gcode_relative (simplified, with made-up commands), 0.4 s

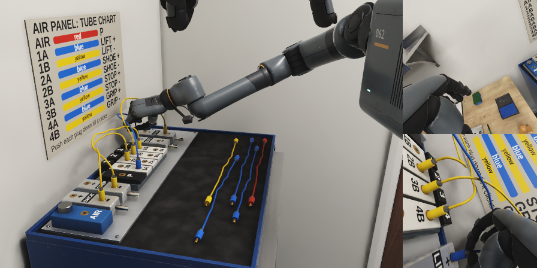R 681 -422 63, 45 -35 -82, 87 38 32, 0, tips 14 38 107, 24 53 108, 6 45 63, -14 42 57. L 421 332 441, 0 0 -100, -100 0 0, 96, tips 17 13 122, 29 -106 123, 6 -107 125, -18 -107 121. Base. Camera 460 652 453, 1 -94 -35, -100 -1 0

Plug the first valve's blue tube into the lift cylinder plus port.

T1 G91 G1 X-0.2 Y0.3 Z4.3
T1 M100 (thumb) -0.4 1.9 0.2
T1 M100 (index) -0.1 -1.5 -0.2
